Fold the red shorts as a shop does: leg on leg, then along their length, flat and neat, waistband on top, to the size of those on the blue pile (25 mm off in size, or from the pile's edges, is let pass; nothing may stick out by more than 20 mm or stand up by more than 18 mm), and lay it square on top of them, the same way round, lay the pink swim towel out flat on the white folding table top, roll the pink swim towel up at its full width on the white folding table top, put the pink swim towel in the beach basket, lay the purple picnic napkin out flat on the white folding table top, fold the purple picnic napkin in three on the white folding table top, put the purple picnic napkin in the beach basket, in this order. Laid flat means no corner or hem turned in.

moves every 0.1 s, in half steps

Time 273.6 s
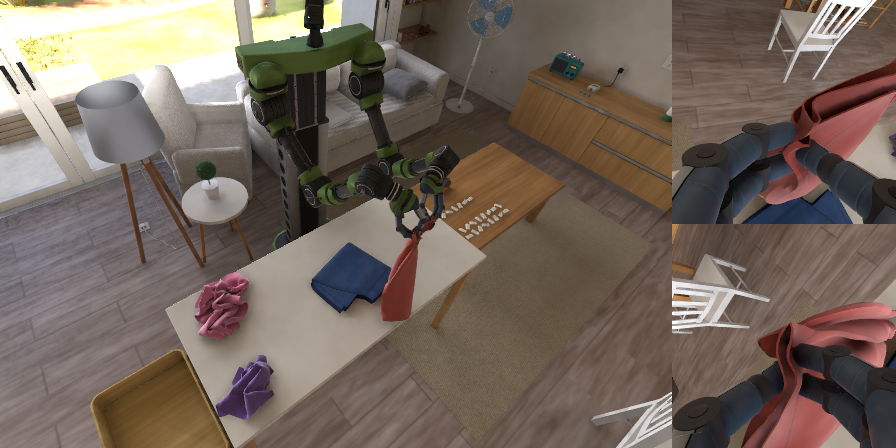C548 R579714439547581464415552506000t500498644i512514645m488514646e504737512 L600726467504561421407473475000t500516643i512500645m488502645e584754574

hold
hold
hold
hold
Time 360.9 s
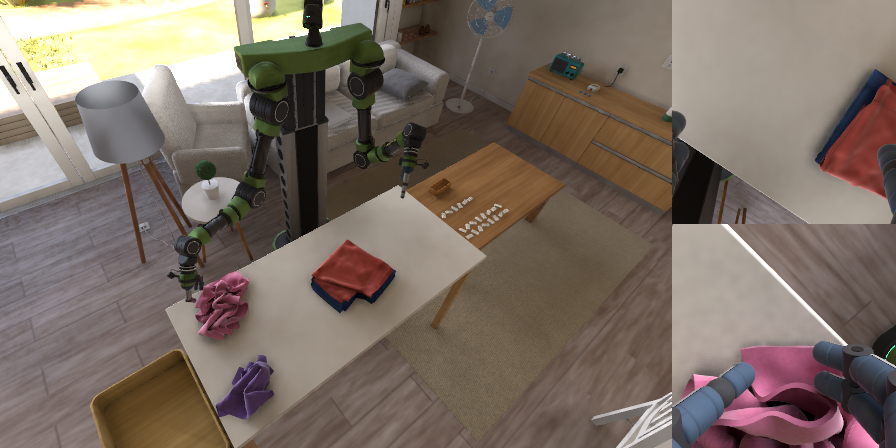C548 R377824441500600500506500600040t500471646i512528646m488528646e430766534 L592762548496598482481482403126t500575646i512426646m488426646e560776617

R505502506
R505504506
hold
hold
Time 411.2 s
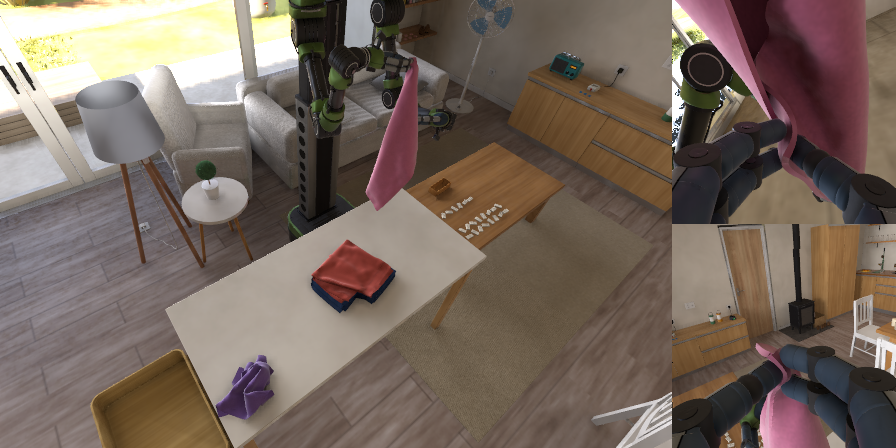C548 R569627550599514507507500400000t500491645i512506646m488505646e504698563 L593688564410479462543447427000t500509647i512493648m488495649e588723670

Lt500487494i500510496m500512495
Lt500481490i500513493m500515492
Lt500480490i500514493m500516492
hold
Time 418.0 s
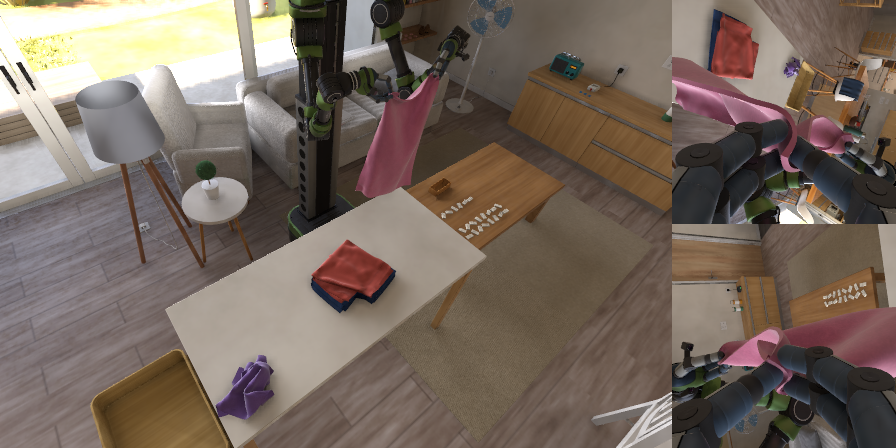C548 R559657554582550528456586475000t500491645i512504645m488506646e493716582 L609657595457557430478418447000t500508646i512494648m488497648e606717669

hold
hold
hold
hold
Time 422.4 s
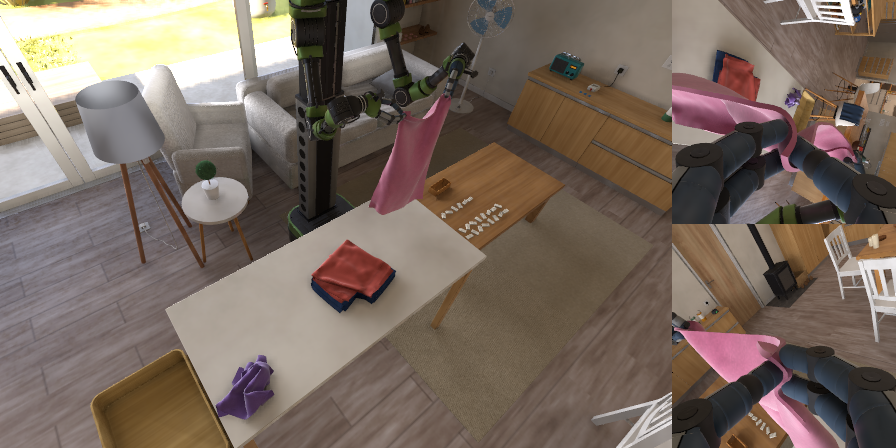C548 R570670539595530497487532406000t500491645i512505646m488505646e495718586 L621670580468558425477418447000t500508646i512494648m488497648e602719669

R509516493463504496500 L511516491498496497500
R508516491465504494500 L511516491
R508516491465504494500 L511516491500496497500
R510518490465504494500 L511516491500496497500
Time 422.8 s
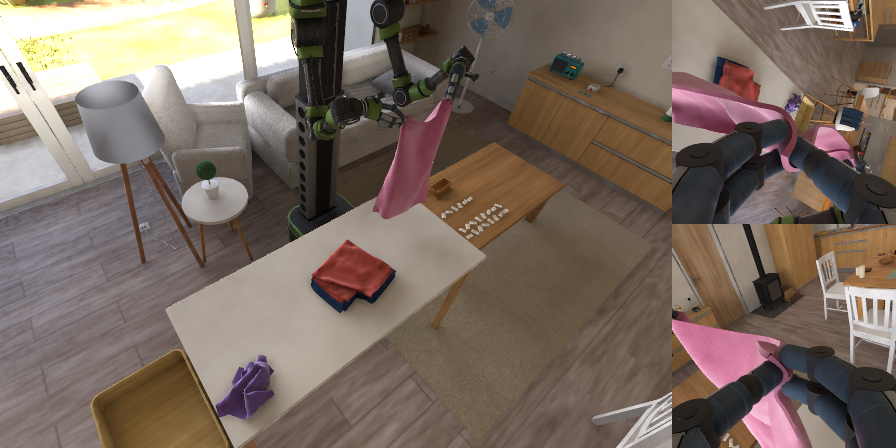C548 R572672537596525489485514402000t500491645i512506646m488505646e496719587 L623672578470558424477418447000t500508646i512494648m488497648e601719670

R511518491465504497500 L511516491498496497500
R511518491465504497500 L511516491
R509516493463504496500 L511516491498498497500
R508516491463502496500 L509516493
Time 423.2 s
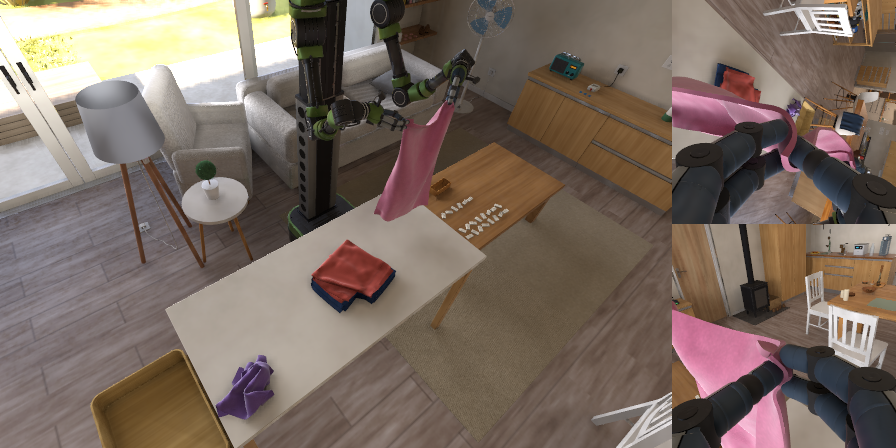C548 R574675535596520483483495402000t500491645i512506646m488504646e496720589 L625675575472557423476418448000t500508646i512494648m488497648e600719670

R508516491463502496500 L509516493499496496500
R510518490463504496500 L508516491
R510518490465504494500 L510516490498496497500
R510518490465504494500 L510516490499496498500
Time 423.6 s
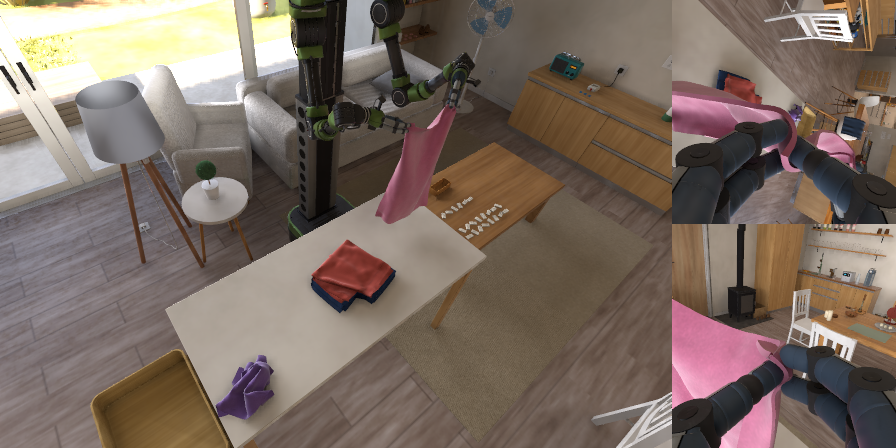C548 R575677532597513478481476405000t500491645i512506646m488504646e496721591 L627677573475557422476418448000t500508646i512494648m488497648e599720670

R510518490465504494500 L511516491499496498500
R509516493465504497500 L511516491
R506514495464504500500 L508514494498498497500
R503508500462504504500 L503510498499498498500
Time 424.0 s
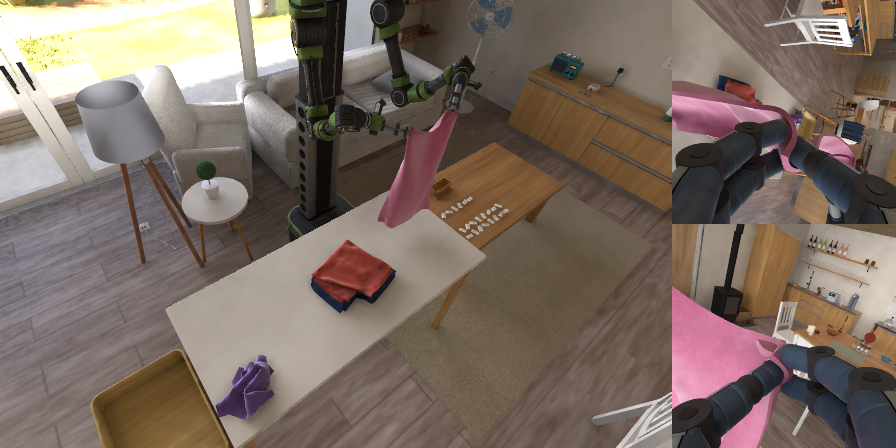C548 R577680531596507474479458412000t500491645i512506646m488504646e495722594 L628679572476557421476418448000t500508646i512494648m488497648e599720670

R500506503462506507500 L501508502
R498504504462506510500
R498504504462506510500 L501506504
R501504504462506510500
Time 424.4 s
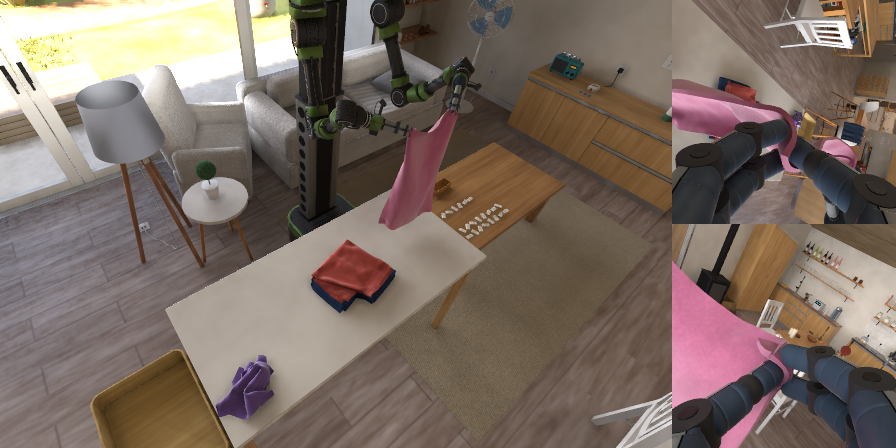C548 R577680530595506469479439424000t500491645i512506646m488504646e495723596 L628680572477557421476418448000t500508646i512494648m488497648e598720670

R501506504463506509500 L501506504
R501506504463506509500 L500506503
R500506503463506509500
R498504504462506510500 L498504504
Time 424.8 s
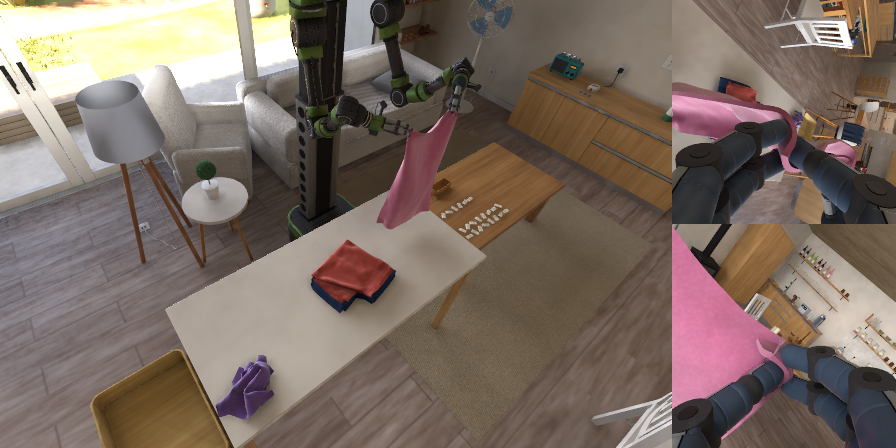C548 R577681531594504466480426436000t500491645i512506646m488504646e495724598 L628681571477557421476418448000t500508646i512494648m488497648e598721671

R498506504463506511500 L498504504
R498506504463506511500 L500506503
R500506503462506510500 L501506504
R500504503463506509500
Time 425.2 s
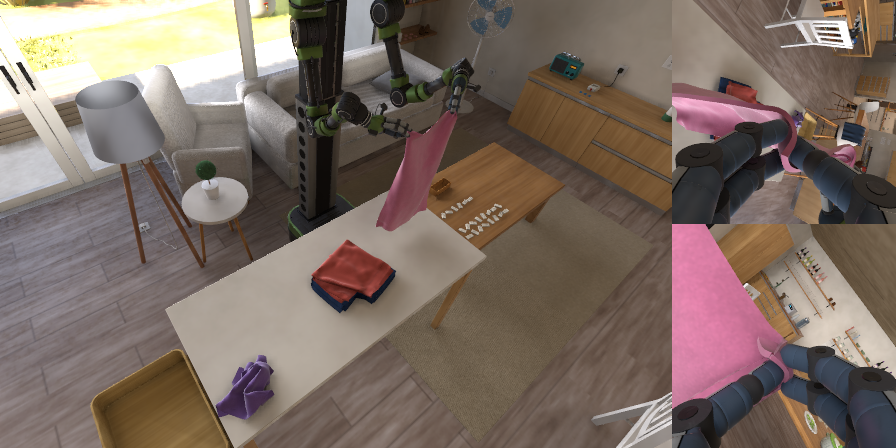C548 R577682530592501462483412456000t500491645i512506646m488504646e495725601 L628682572477557421476418448000t500508646i512494648m488497648e598721671

R500504503474504505500
L500502503
hold
hold
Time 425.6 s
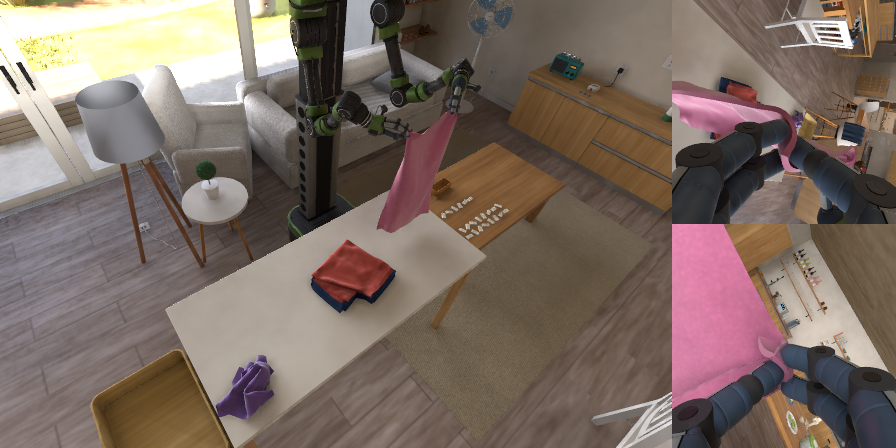C548 R577682530592500461484408464000t500491645i512506646m488504646e495726603 L629682572477557421476418448000t500508646i512494648m488497648e598721671

hold
hold
hold
L498500504
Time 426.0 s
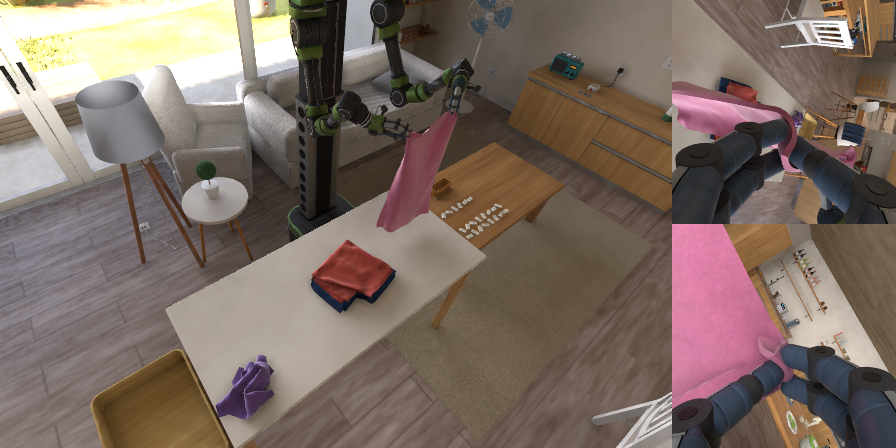C548 R577682530592500460484408464000t500491645i512506646m488504646e495726603 L629682572477557421476418448000t500508646i512494648m488497648e598721671

hold
hold
hold
hold
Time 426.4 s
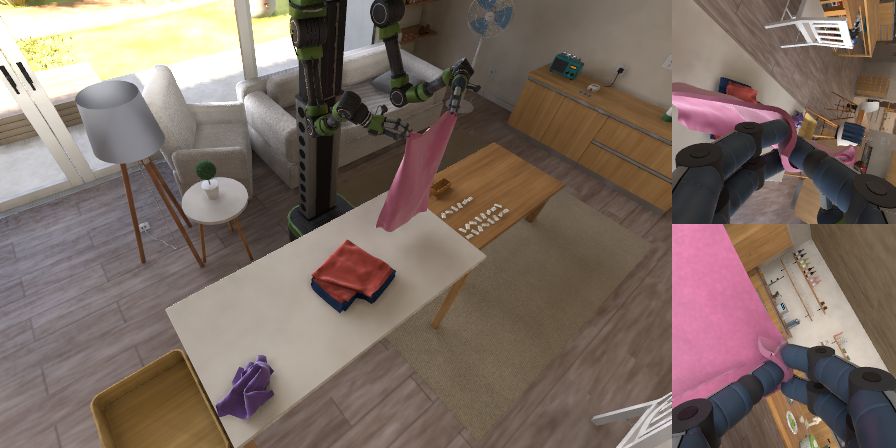C548 R577682530592500460484408464000t500491645i512506646m488504646e495726603 L628682572477557421476418448000t500508646i512494648m488497648e598721671

hold
hold
hold
hold
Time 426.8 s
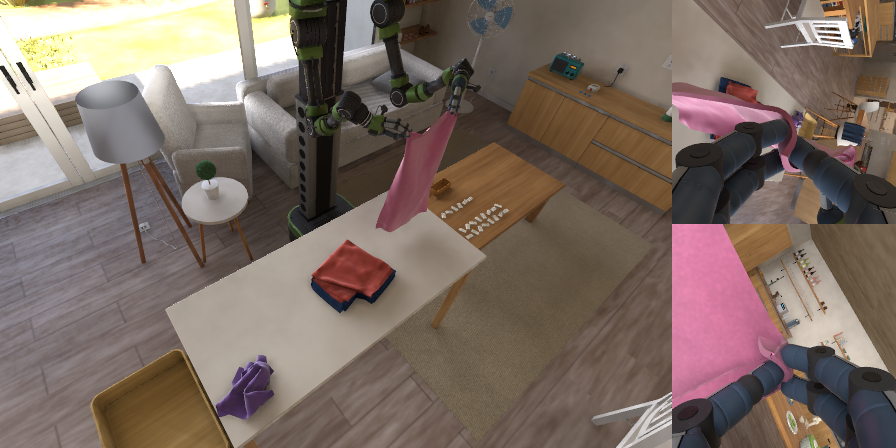C548 R577682530592500460484408464000t500491645i512506646m488504646e495726603 L628682572477557421476418448000t500508646i512494648m488497648e598721671

hold
hold
hold
hold
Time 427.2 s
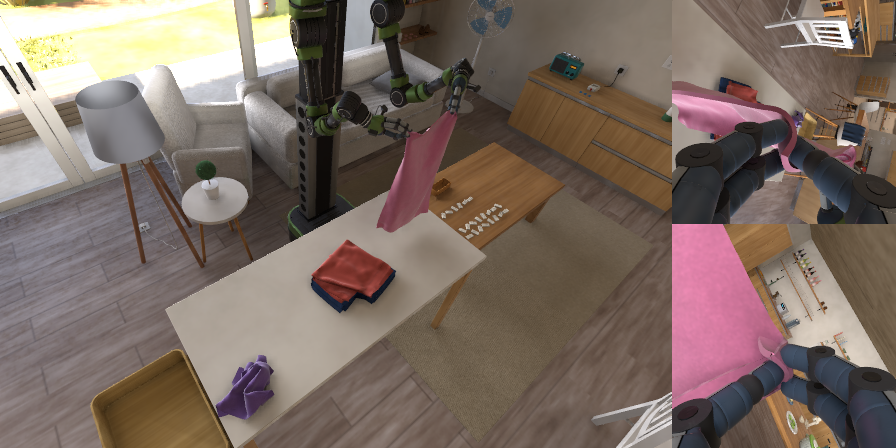C548 R577682530592500460484408464000t500491645i512506646m488504646e495726603 L628682572477557421476418448000t500508646i512494648m488497648e598721671

hold
hold
hold
hold
hold
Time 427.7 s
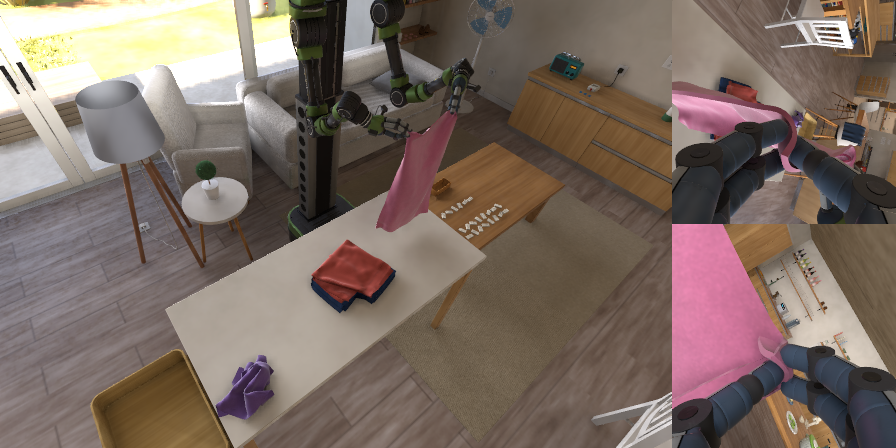C548 R577682530592500460484408464000t500491645i512506646m488504646e495726603 L628682572477557421476418448000t500508646i512494648m488497648e598721671

hold
hold
hold
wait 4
R498500504491502507500
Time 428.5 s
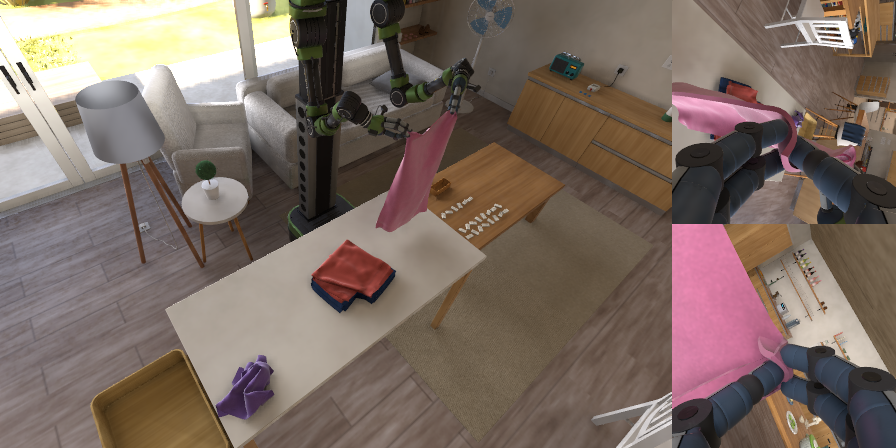C548 R577682530592500460484408464000t500491645i512506646m488504646e495726603 L628682572477557421476418448000t500508646i512494648m488497648e598721671

R498500504481502515500
R499500506473504521500
R500500503472506522500
R500500503472506522500
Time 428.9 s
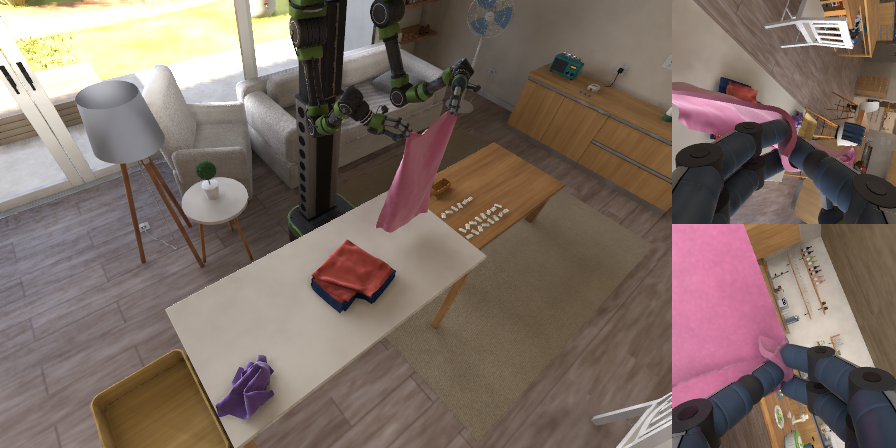C548 R577682531591503459493403476000t500491645i512506646m488504645e496725603 L628682572477557421476418448000t500508646i512494648m488497648e598721671

R500498503471506525500
R499500506471506525500
R501500504471506525500
R498500504472506522500
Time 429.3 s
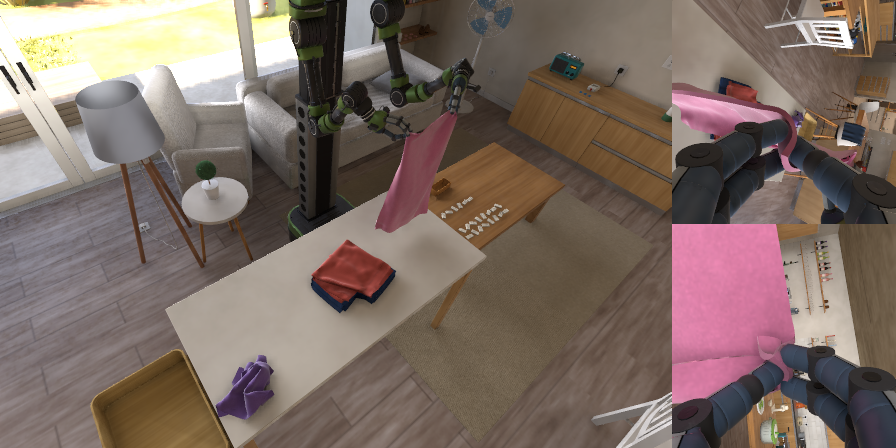C548 R577682531589509455505401491000t500491645i512506646m488504645e498725603 L628682572477557421476418448000t500508646i512494648m488497648e598721671

R500500503472506522500
R498500504470506524500
R501500504470506524500
R499500506470506524500
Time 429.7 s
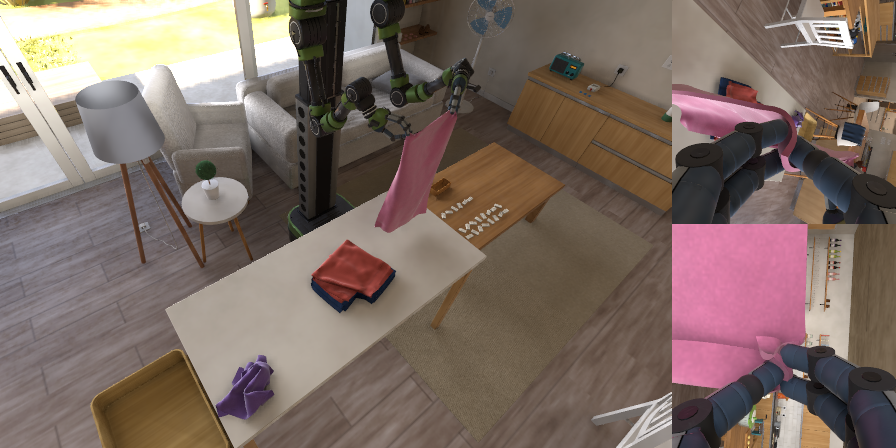C548 R577682531586513451518402507000t500491645i512506646m488504645e500725605 L628682572477557421476418448000t500508646i512494648m488497648e598721671

R501500504471506525500
R498500504471506525500
R500500503470506524500
R500500503472506522500
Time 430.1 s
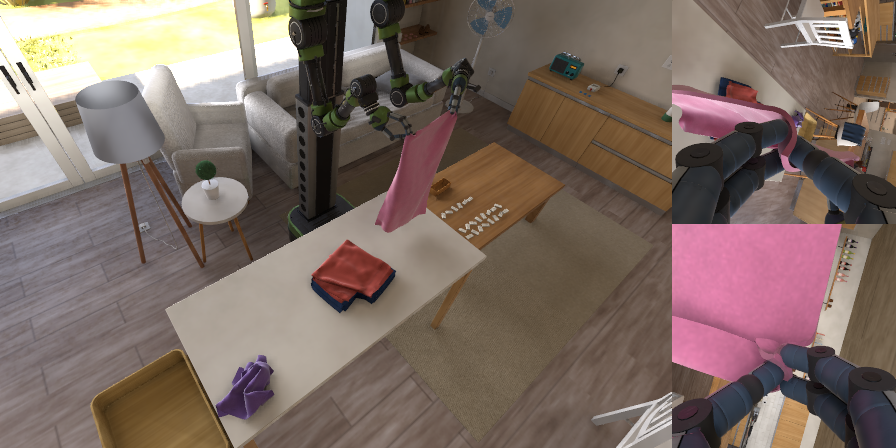C548 R577682531583516446532408521000t500491645i512506646m488504645e502725607 L628682572477557421476418448000t500508646i512494648m488497648e598721671

R500500503472504522500
R500500503475500527500
R500500503478498530500
R498498501482496532500
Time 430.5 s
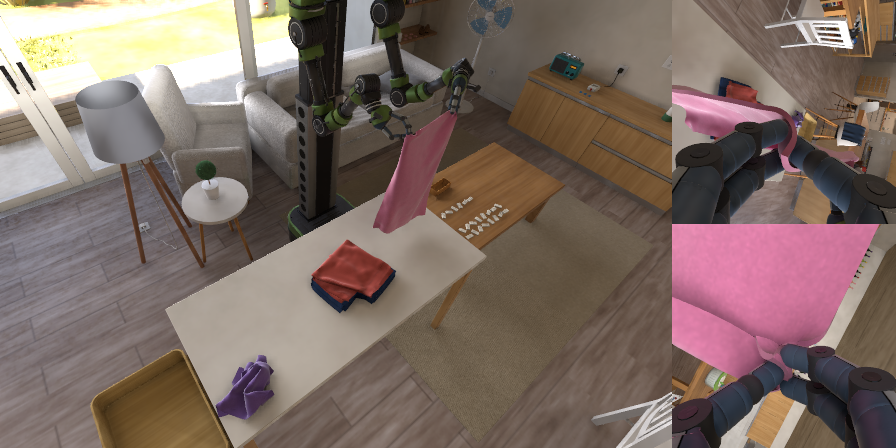C548 R577682531580519443544417534000t500491645i512506646m488504645e503725608 L628682572477557421476418448000t500508646i512494648m488497648e598721671

R500498503483494534500
R498498504486492534500
R498498504484492535500
R497498502484492535500
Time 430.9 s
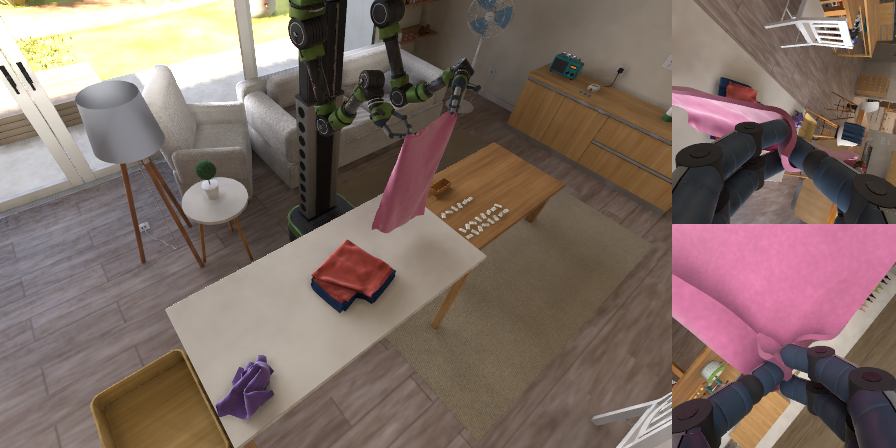C548 R577682531577529444557430542000t500491645i512506646m488504645e507724606 L629682572477557421476418448000t500508646i512494648m488497648e598721671

R500498503484494535500
R498498501484494535500
R498500501486494534500 L500502503
R498500501486492534500
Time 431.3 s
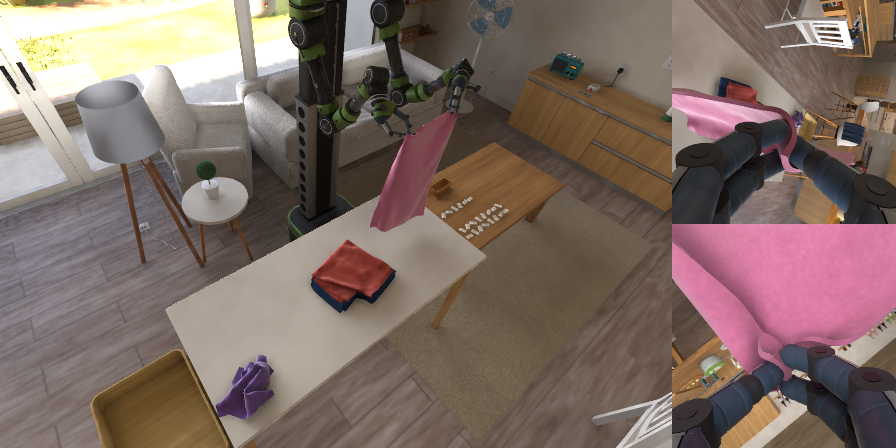C548 R577681531573539444568446550000t500491645i512506646m488504645e511722604 L628682572477557421476418448000t500508646i512494648m488497648e598721671

R500500503483492534500
R500500503483492534500 L500500503
R500498503483492534500
R500498503484492535500
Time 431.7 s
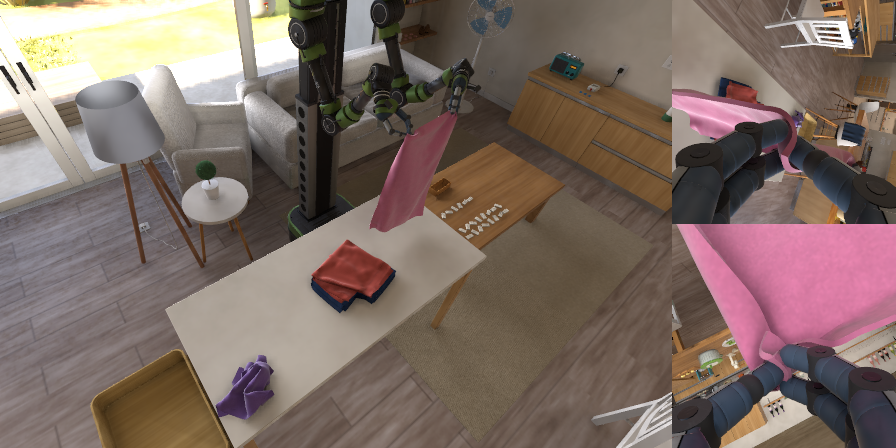C548 R577681531567548443574464557000t500491645i512506646m488503645e514721604 L629682572477557421476418448000t500508646i512494648m488497648e598721671

R500500503484494535500
R500500503484494535500 L500500503
R498500501485494532500
R498500501490494523500
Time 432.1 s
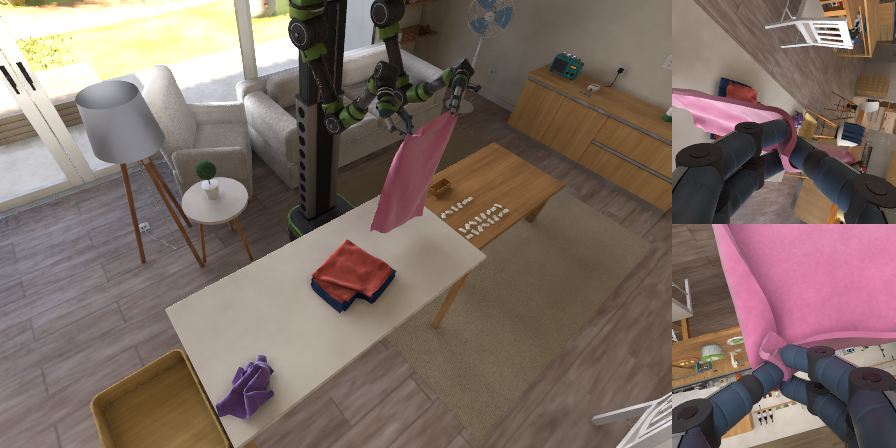C548 R577681531559555441576484562000t500491645i512506646m488503645e517719604 L629682572477557421476418448000t500508646i512494648m488497648e598721671

hold
R498500501
R498500501498500501500
hold
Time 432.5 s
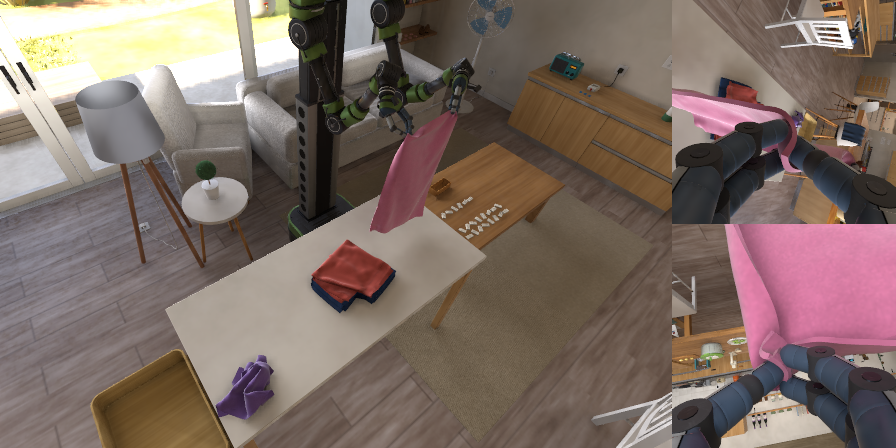C548 R577681530557557441576490564000t500491645i512506646m488503645e518719604 L629682572477557421476418448000t500508646i512494648m488497648e598721671

hold
R498500504
hold
hold
hold
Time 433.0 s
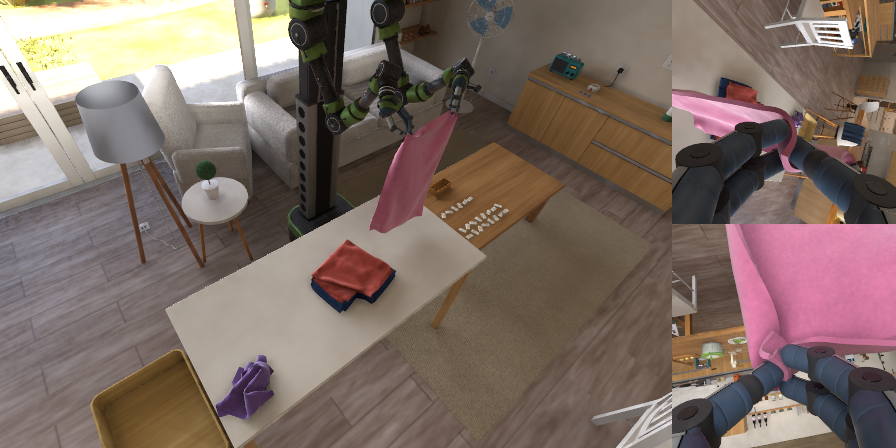C548 R577681531557557441576490564000t500491645i512506646m488503645e518719605 L629682572477557421476418448000t500508646i512494648m488497648e598721671

hold
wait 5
B499500500
B491500500
L498500504 B476500500
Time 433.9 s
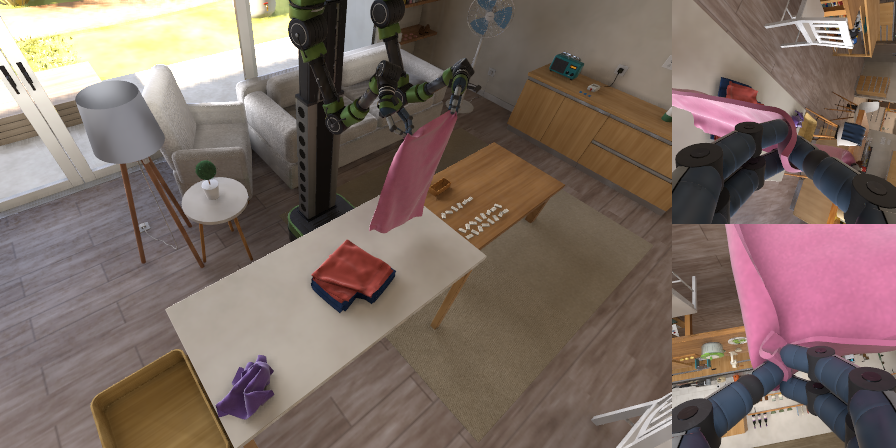C548 R577682531557557441576490564000t500491645i512506646m488503645e517719605 L629682572477557421476418447000t500508646i512494648m488497648e597721672

B460500500
B452500500
B452500501
B461500501
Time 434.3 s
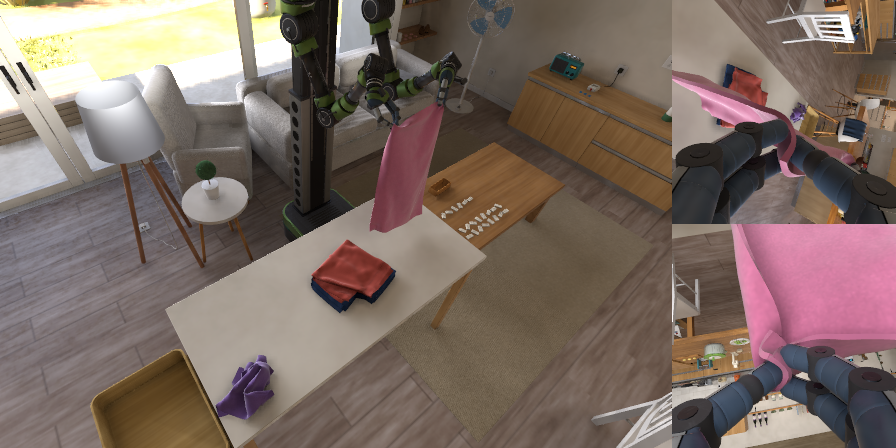C548 R564681547557557441576490564000t500491645i512506646m488503645e506719620 L616681588477557421476418448000t500508646i512494648m488497648e585721687

B477500500
hold
hold
hold
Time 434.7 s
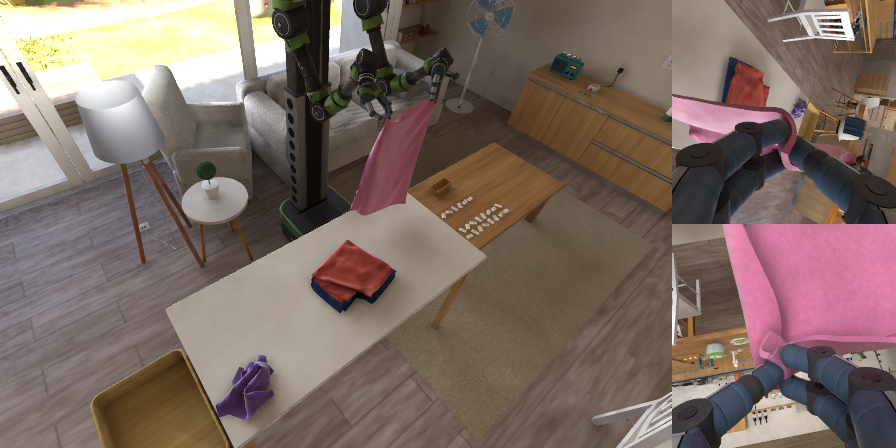C548 R561681550557557441576490564000t500491645i512506646m488503645e502719624 L612682592477557421476418448000t500508646i512494648m488497648e582720690

hold
hold
hold
hold
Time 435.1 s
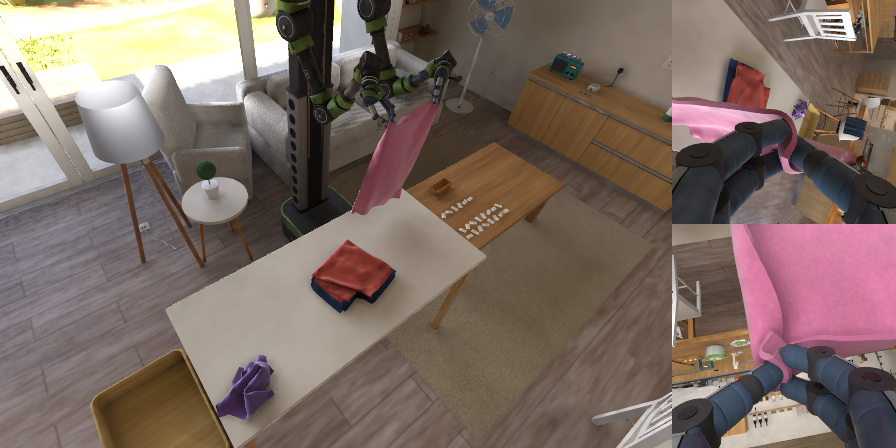C548 R562681550557557441576490564000t500491645i512506646m488503645e502719624 L614682591477557421476418448000t500508646i512494648m488497648e582721691

hold
hold
hold
hold
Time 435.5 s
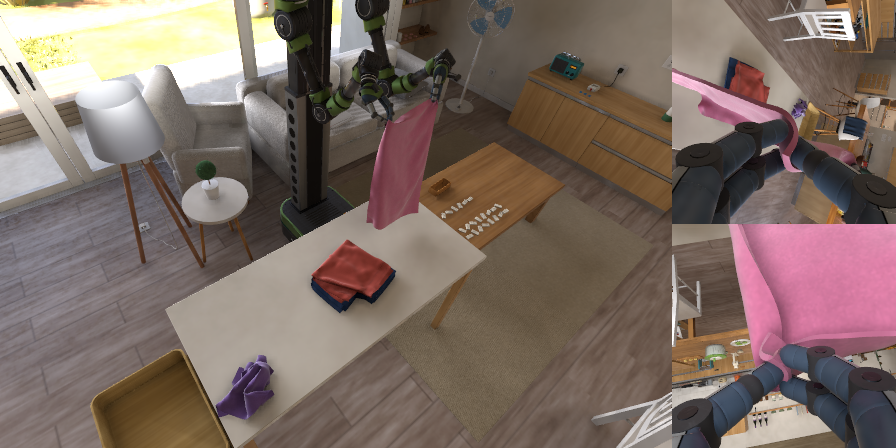C548 R561680550557557441576490564000t500491645i512506646m488503645e503719623 L613681591477557421476418448000t500508646i512494647m488497648e583720690

hold
hold
R496498508 L496498508
hold
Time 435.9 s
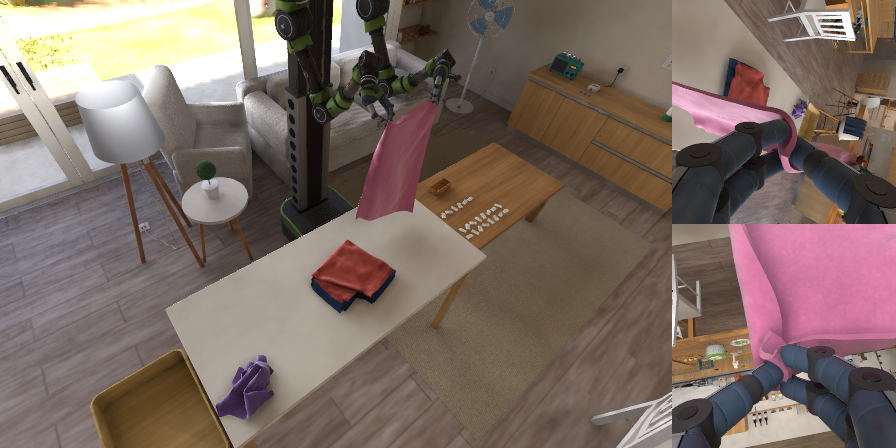C548 R561681550557557441576490564000t500491645i512506646m488503645e502719624 L613682592477557421476418448000t500508646i512494648m488497648e582721691

hold
hold
hold
hold
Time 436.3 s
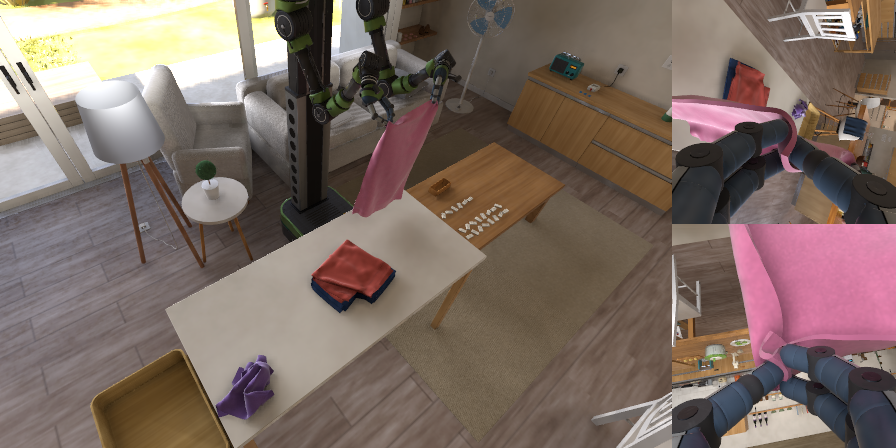C548 R562682549557557441576490564000t500491645i512506646m488503645e502719624 L614682591477557421476418447000t500508646i512494648m488497648e582721690

hold
hold
hold
hold
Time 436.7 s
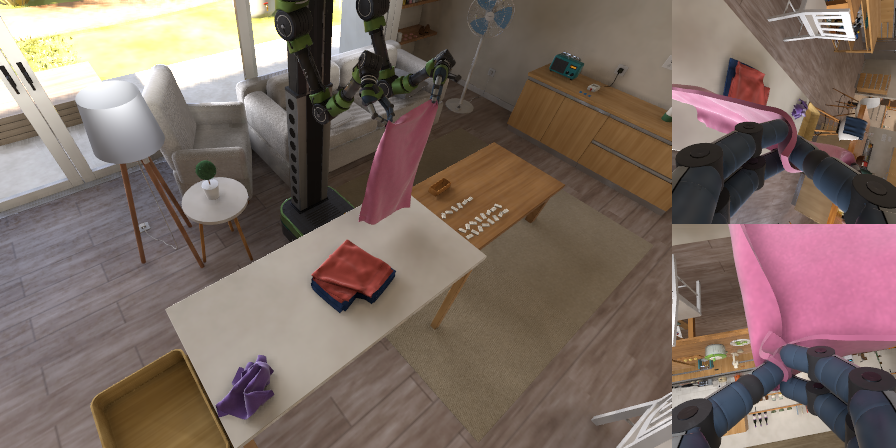C548 R561681550557557441576490564000t500491645i512506646m488503645e502719624 L613682591477557421476418448000t500508646i512494648m488497648e582721691

hold
hold
hold
R498500504
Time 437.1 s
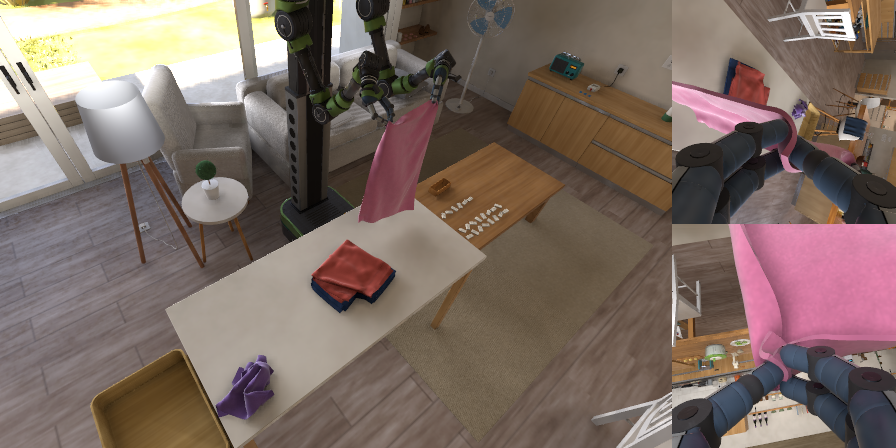C548 R562682550557557441576490564000t500491645i512506646m488503645e502719624 L613682591477557421476418447000t500508646i512494648m488497648e582721691

hold
hold
hold
hold
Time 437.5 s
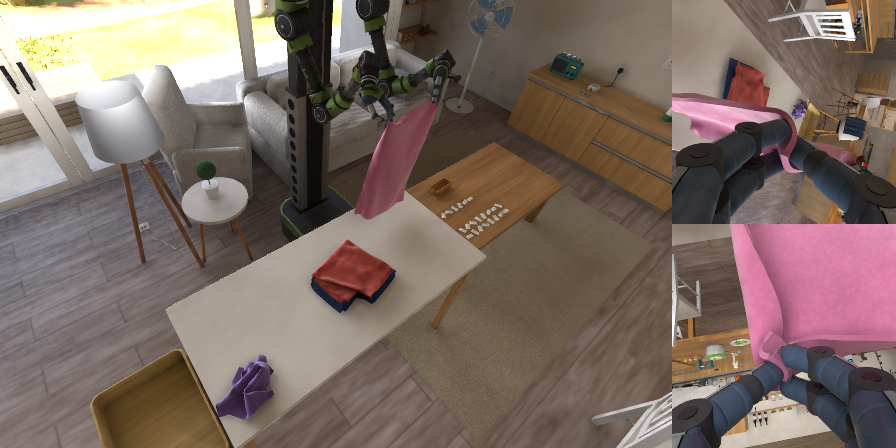C548 R562682550557557441576490564000t500491645i512506646m488503645e502719624 L613682591477557421476418448000t500508646i512494648m488497648e582721691

hold
hold
hold
hold
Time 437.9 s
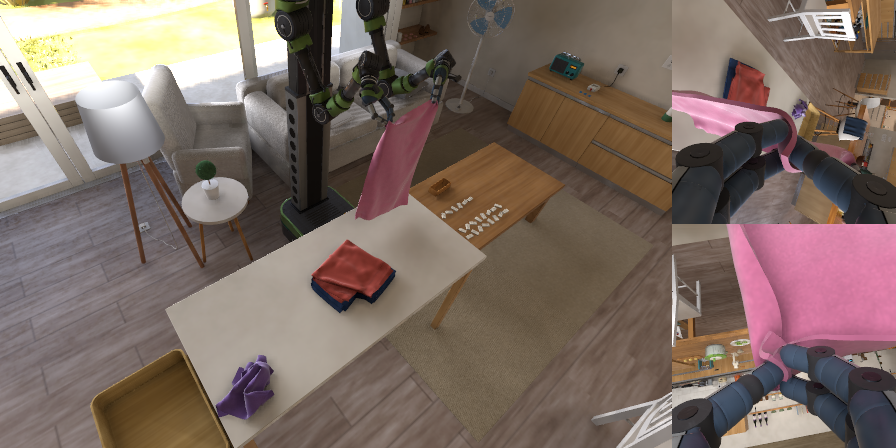C548 R562682550557557441576490564000t500491645i512506646m488503645e502719624 L613682591477557421476418447000t500508646i512494648m488497648e582721691

hold
hold
hold
hold
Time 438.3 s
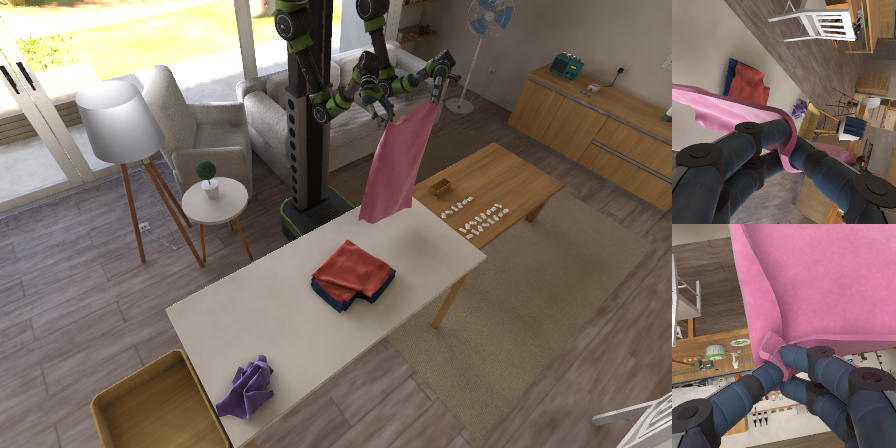C548 R562682550557557441576490564000t500491645i512506646m488503645e502719624 L613682591477557421476418448000t500508646i512494648m488497648e582721691

hold
hold
hold
R497500505498500501500 L498500507
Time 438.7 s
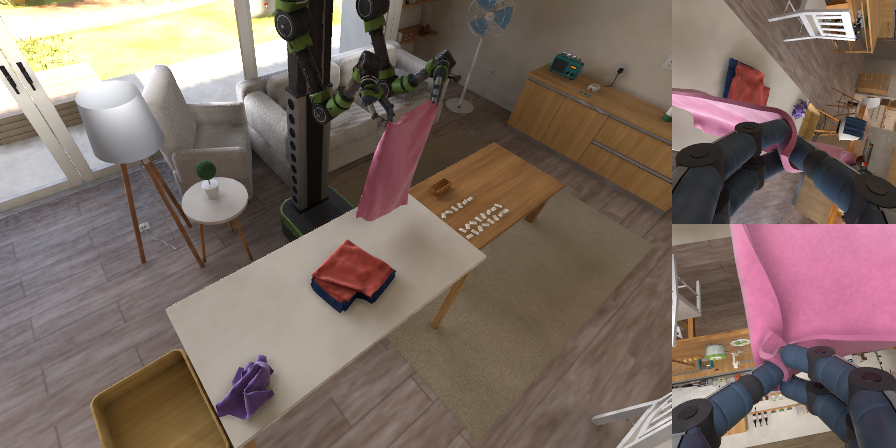C548 R562682550557557441576490564000t500491645i512506646m488503645e502719624 L613682591477557421476418448000t500508646i512494648m488497648e582721691

R489498519496500508500 L489498519502502499500
R480494533494500515500 L480496533503504498500
R473492547490500520500 L473494547503508498500
R470492552490500523500 L471494554503508498500
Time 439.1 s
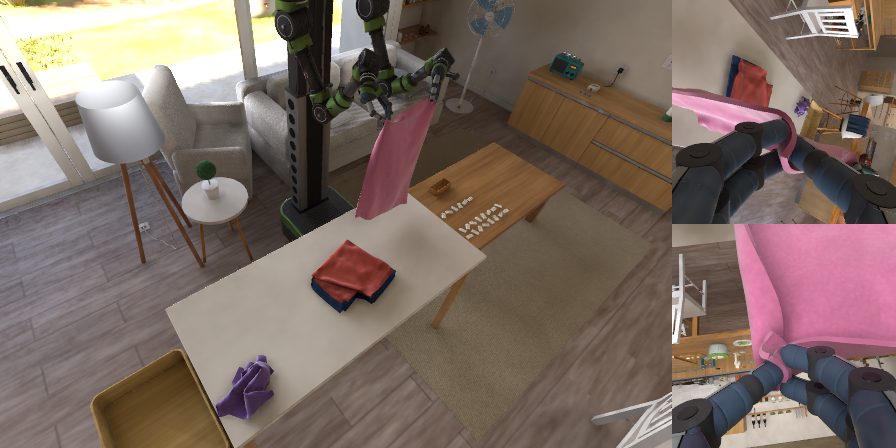C548 R559681553553559440577496564000t500491645i512506646m488503645e502720626 L611681595476558422474419447000t500508646i512494648m488497648e582721692

R469492555489500524500 L469492555504508499500
R469494555490502526500 L471492554506508498500
R470494552490502526500 L470492552506508498500
R470494552489500524500 L471494551505508496500
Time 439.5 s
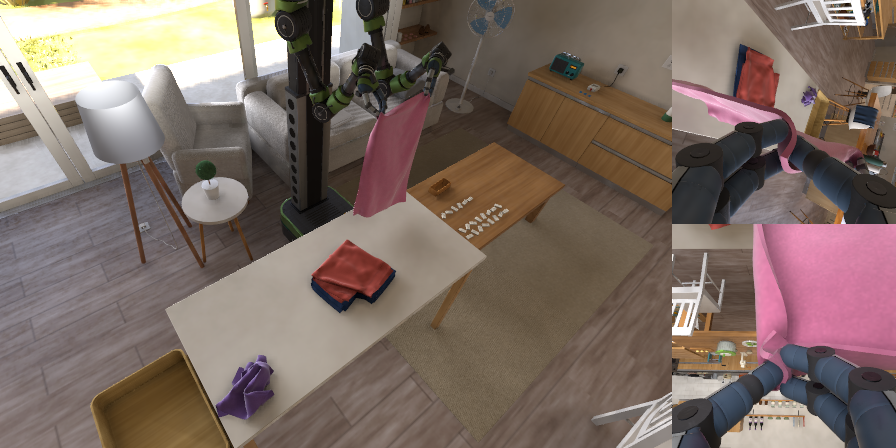C548 R554680562545562436576511564000t500491645i512506646m488503645e502721631 L606680603474561425471421446000t500508646i512494648m488497648e580723695

R468494550489500524500 L470494552505508496500
R468494553489500524500 L470494552503510498500
R468492553489502524500 L467492552503510498500
R470494552490500526500 L467494552506510498500
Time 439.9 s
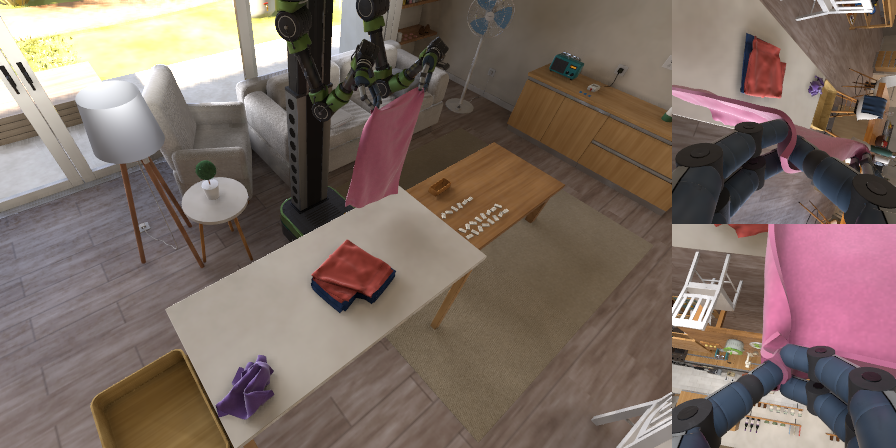C548 R550679569538563432574523563000t500491645i512506646m488503645e501723636 L602679610472563427468422446000t500508646i512494648m488497648e579724697

R470498549492500529500 L468496550506508498500
R469502545496500531500 L469502548506508498500
R468504543498502532500 L468506543506510498500
R468506543499502531500 L467506542506510498500
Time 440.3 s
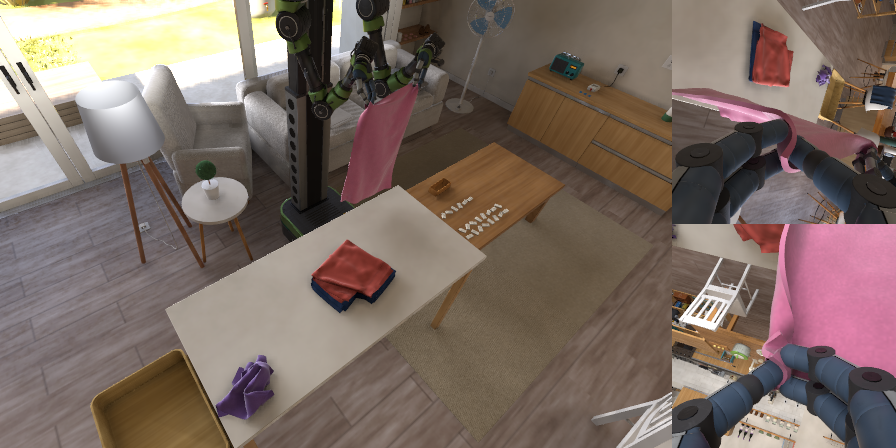C548 R544678577526566430569538562000t500491645i512506646m488503645e500724640 L596679619469565431464425445000t500508646i512494648m488497648e578725699

R468508543499502531500 L467506542506510498500
R468508543499502531500 L466508544506510498500
R468508543499502534500 L466508544506510498500
R468508543499502534500 L468508543506510498500
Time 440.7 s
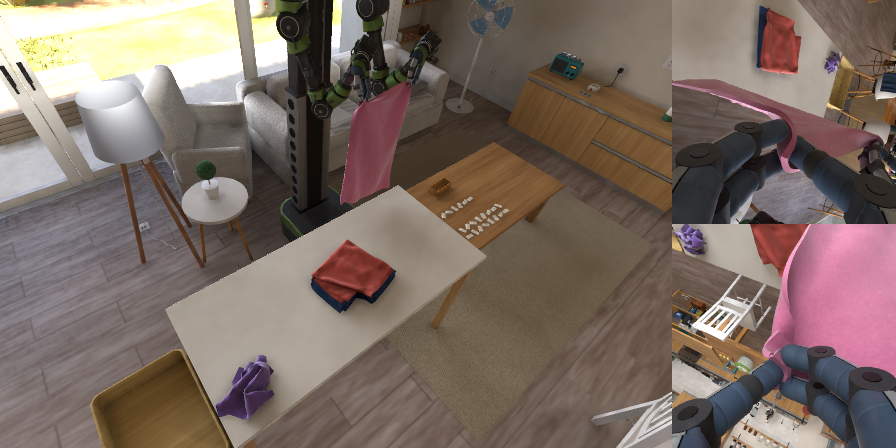C548 R539679584513570429562550561000t500491645i512506646m488503645e499724643 L591680625466568435460427445000t500508646i512494648m488497648e576726702

R467508542499502534500 L467506542506510498500
R470510539499502531500 L468510540506508498500
R475522530503500520500 L475520533506506498500
R485536520505498509500 L483536521508502497500
